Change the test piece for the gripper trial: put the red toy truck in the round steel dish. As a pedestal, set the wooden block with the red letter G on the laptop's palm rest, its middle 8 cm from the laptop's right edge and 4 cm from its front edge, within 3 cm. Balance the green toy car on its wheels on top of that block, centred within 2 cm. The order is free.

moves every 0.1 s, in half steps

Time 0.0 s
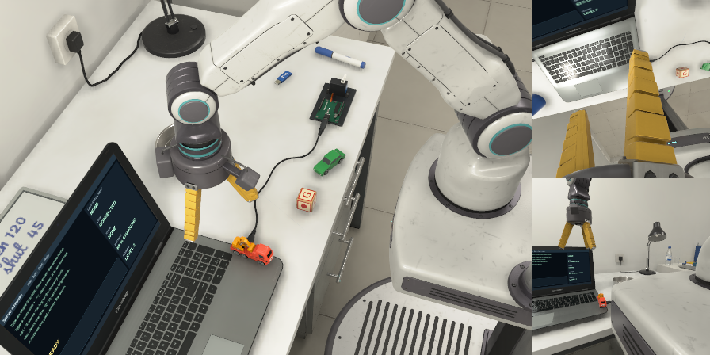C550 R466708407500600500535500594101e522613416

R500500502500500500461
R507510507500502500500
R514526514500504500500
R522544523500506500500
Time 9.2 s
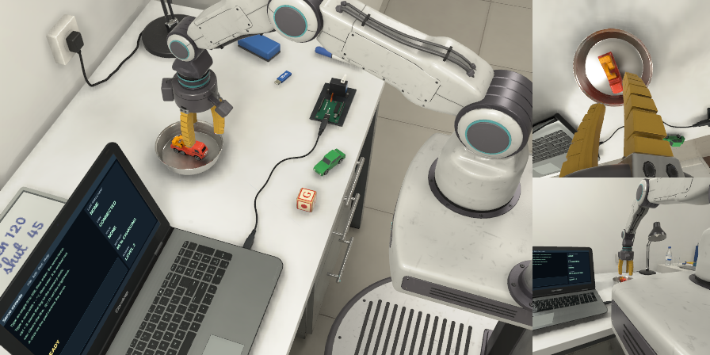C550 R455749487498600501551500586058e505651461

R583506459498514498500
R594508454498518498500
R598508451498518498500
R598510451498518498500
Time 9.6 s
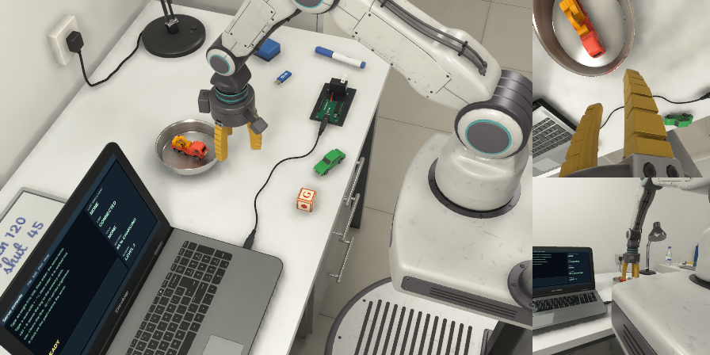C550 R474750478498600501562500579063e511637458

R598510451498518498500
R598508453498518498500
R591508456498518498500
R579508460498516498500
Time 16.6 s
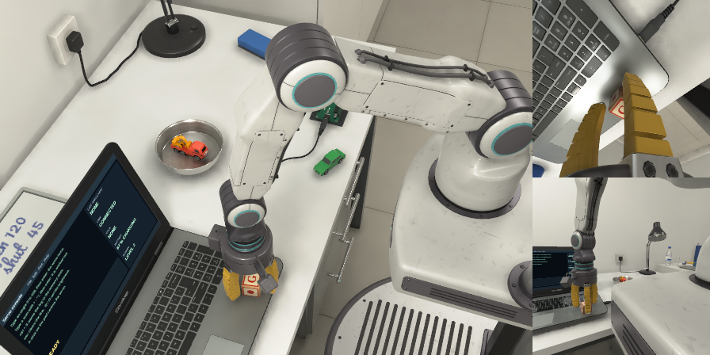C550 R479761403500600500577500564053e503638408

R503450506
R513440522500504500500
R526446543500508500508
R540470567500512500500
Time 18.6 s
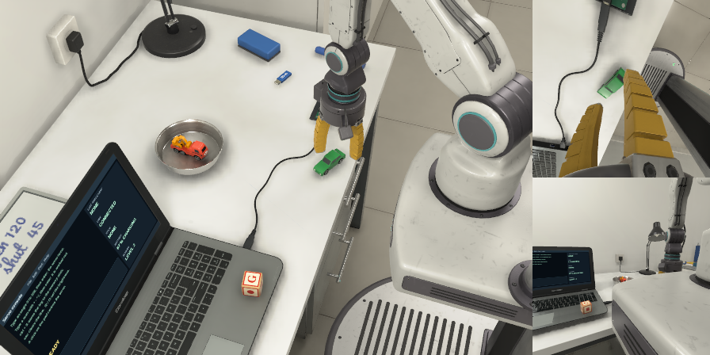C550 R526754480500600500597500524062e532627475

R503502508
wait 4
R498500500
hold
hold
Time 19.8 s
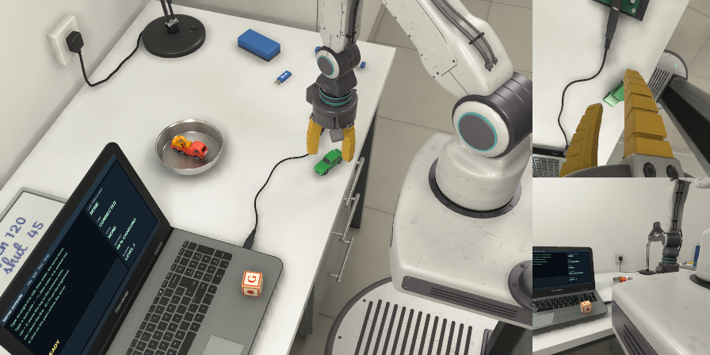C550 R521759483500600500597500523062e528631476

R482550503
R492544503
R498530500500500500460
R504514497500500500460
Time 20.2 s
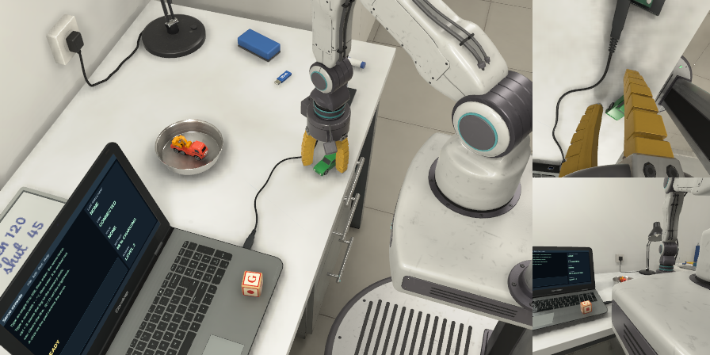C550 R520767483500600499597500523062e524640479

R505504495500500502460
hold
R502498500500500500461
hold
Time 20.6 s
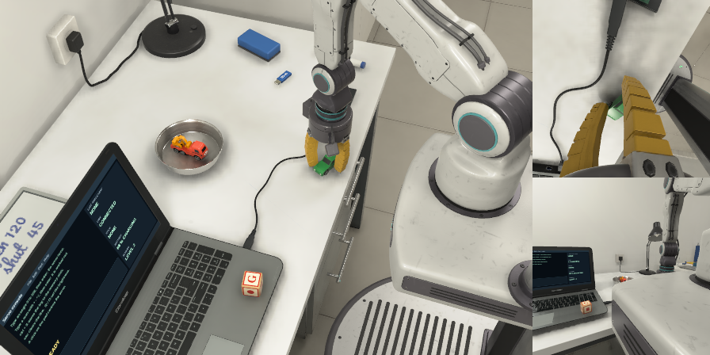C550 R521768482500600500597500523040e524640479

R500500500
hold
hold
hold
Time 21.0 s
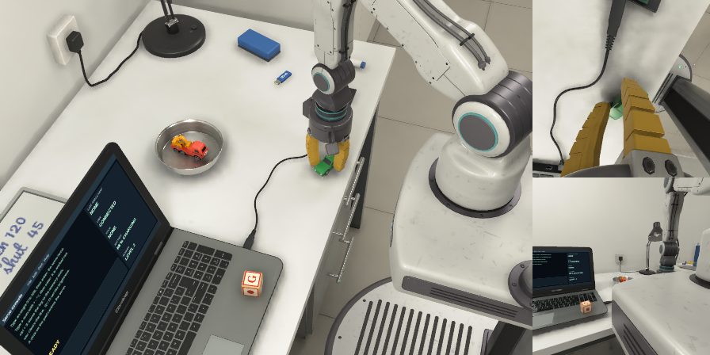C550 R521767482500600500597500523037e524640479

R500488502
R500472502
R500456500
R499450496
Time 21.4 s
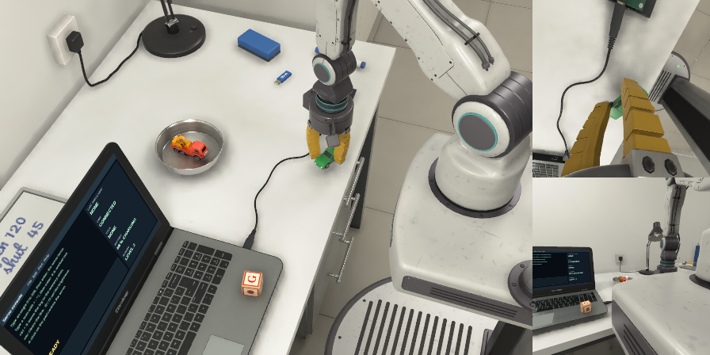C550 R521760482500600500597500523036e526635477

R494458489
R491470483
R492484489
R497496496
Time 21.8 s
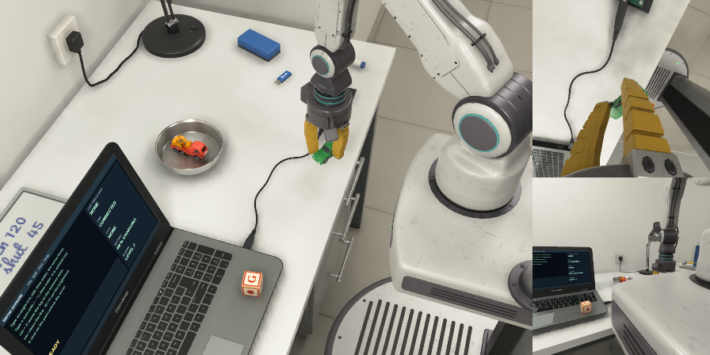C550 R519755480500600500597500523036e527628472

hold
hold
R489498481500502500500
R480496460500504500500
R471494442500506500500
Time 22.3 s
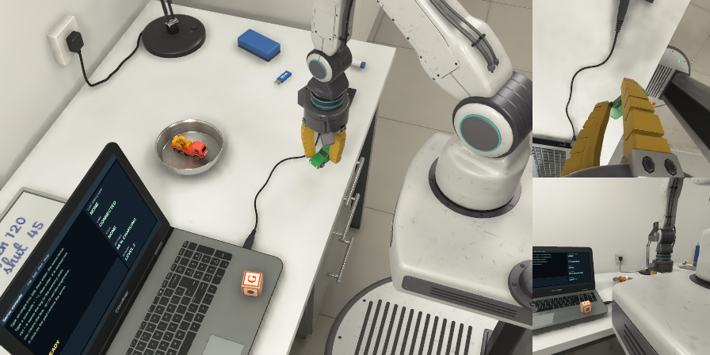C550 R518754477500600500598500522036e525628469

R465492430500506500500
R460492421500508500500
R456492418500508500500
R455492416500508500500
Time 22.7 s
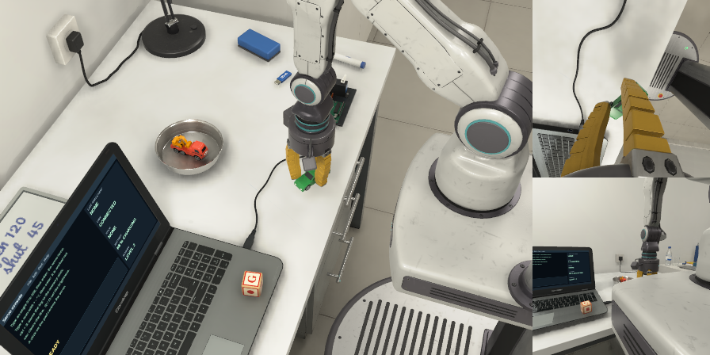C550 R508753458500600500599500516036e516626454

R457492413500508500500
R457492413500510500500
R457490413500510500500
R457492415500508500500
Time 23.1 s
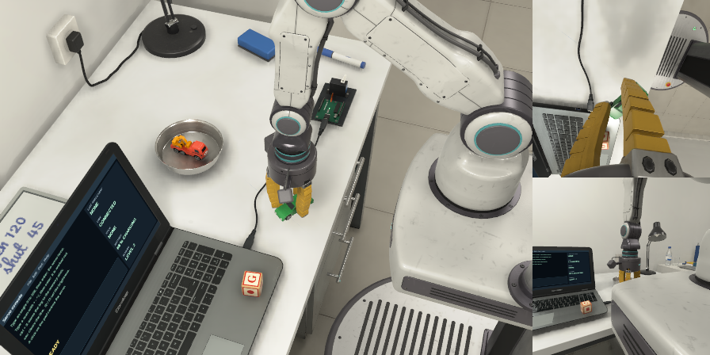C550 R500751441500600500600500510035e511625436

R457492417500508500500
R463494427500508500500
R468494436500506502500
R475494451500504502500
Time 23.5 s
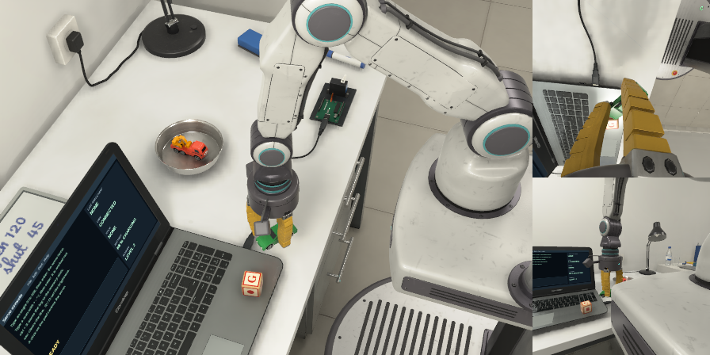C550 R490749421500600500600500503035e510625422

R481494466500504500500
R491498483
R497500496
hold
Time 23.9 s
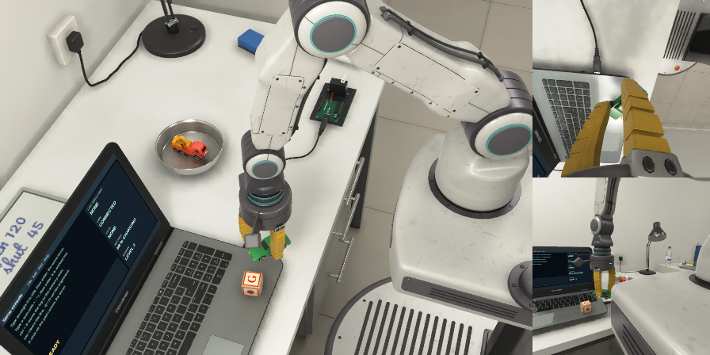C550 R488749416500600500600500501036e510625418

hold
hold
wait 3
R503500504
hold
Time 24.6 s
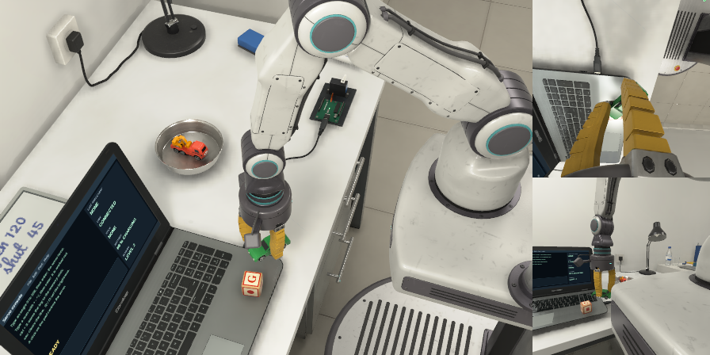C550 R488749417500600500600500501036e510625419

hold
hold
R490498485500498500500
R480498471500496500500
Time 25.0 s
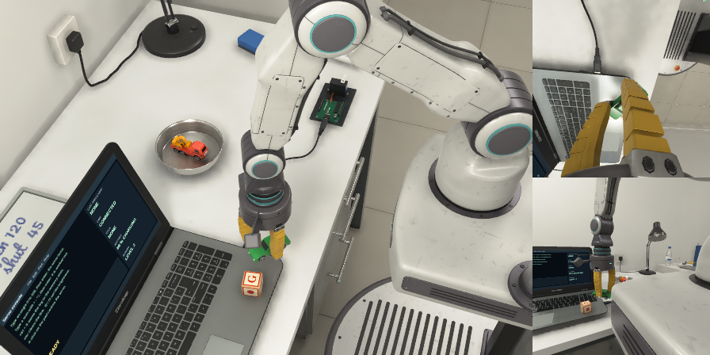C550 R487749415500600500600500502035e510625418

R472500458500494500500
R467502454500492500500
R472510460500492500500
R480518473
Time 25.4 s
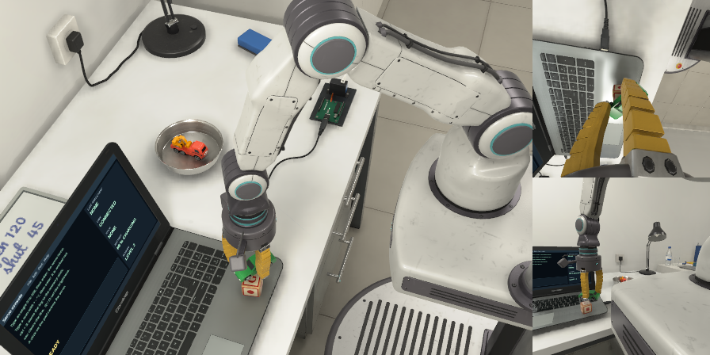C550 R480750406501600500600499507035e508629411

R488522486498498502500
R496520499
R500510502
hold
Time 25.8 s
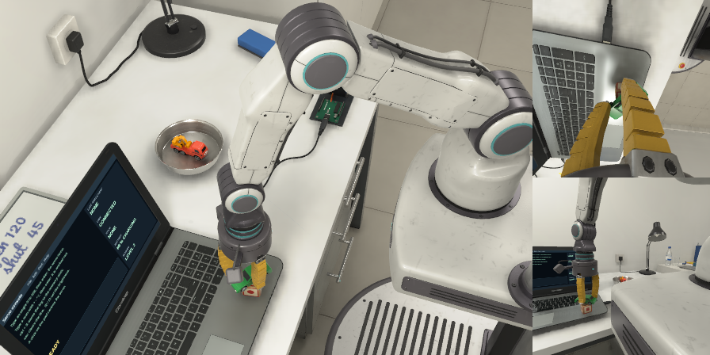C550 R479754404500600500600500508035e506632410

hold
R500500502500500500500
R500500502500500500522
hold
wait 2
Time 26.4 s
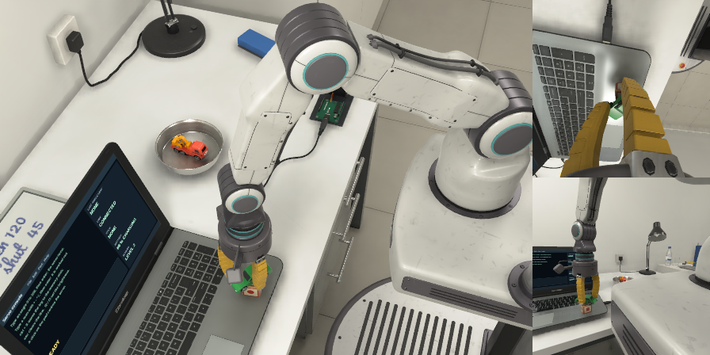C550 R479754404500600500600500508038e506632410

hold
hold
R500496502
R500480502
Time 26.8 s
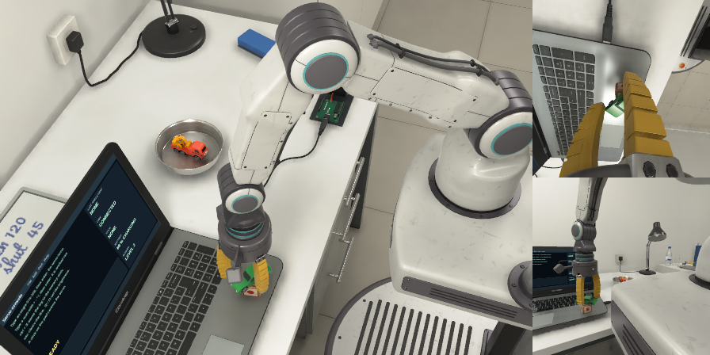C550 R479753404500600500600500508055e506632410

R500462502500500500540
R504442501500500500540
R506428501500500500540
R515422504500500498540
